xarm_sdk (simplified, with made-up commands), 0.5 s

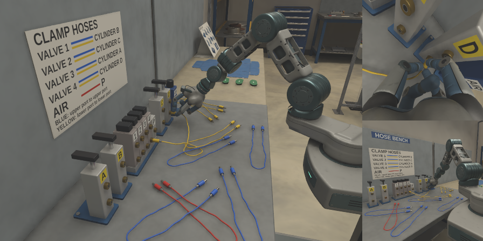R 695 -262 59, 65 2 -76, 3 -100 0, 2, tips 0 -11 158, 24 0 160, 0 11 157, 23 0 99. Base. Camera 407 831 606, 22 -86 -46, -97 -24 -1
arm.set_servo_cartesian([695.2, -261.9, 58.8, 180.0, -40.6, 1.5])
arm.set_gripper_position(12)
arm.move_thumb(0.0, -10.6, 158.5)
arm.move_index(23.8, 0.0, 160.1)
arm.move_middle(0.0, 10.7, 157.3)
arm.move_ring(23.4, 0.0, 98.7)
base.move(0.0, 0.0, 0.0)

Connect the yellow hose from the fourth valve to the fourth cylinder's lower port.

arm.set_servo_cartesian([691.7, -261.8, 58.8, 179.9, -40.9, 1.5])
arm.set_gripper_position(0)
arm.move_thumb(0.0, -7.0, 154.4)
arm.move_index(21.9, 0.0, 159.6)
arm.move_middle(0.0, -2.9, 149.5)
arm.move_ring(23.4, 0.0, 99.0)
base.move(0.2, 0.0, 0.0)
